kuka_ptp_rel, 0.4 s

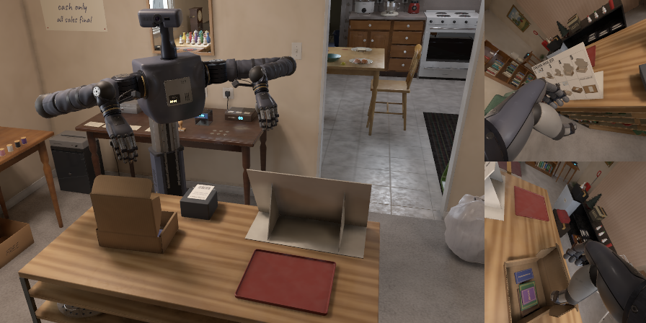R joints 91 77 -74 110 78 -74 31, 522 -374 340, 0 0 -100, 100 5 0, 70, tips 15 4 125, 21 89 125, 4 89 125, -13 90 122, -27 89 109. L joints 94 65 -85 129 62 -65 52, 500 194 305, 13 -4 -99, -94 31 -14, 41, tips 15 -19 124, 21 -75 125, 4 -75 125, -12 -76 122, -28 -77 109. Torso joints 820. Base. Camera 1872 -745 945, -77 47 -43, 53 85 -3

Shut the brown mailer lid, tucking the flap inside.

R: PTP_REL {A1 0.01, A2 -0.05, A3 0.00, A4 0.01, A5 -0.03, A6 -0.04, A7 0.05}
L: PTP_REL {A1 -0.02, A2 0.05, A3 0.00, A4 -0.02, A5 0.02, A6 0.05, A7 -0.05}
L: GRIP(41.2)
SET_base({forward 0.0, left 0.0, turn_left -11.79})
